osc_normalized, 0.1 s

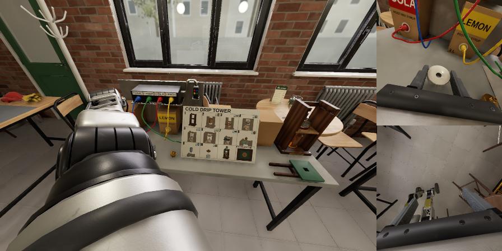R 325 -301 325, 0 0 -100, 0 -100 0, 110. L 144 648 53, 43 83 -36, 89 -45 3, 52. Base. Head 60 35. Camera 84 76 588, 41 71 -58, 87 -50 0

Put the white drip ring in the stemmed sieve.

[0.000, 0.000, 0.000, 0.000, 0.000, 0.000, -1.00, -0.041, -0.146, 0.059, 0.000, 0.000, 0.000, 0.23, 0.000, 0.000, 0.000, 0.000, 0.000]
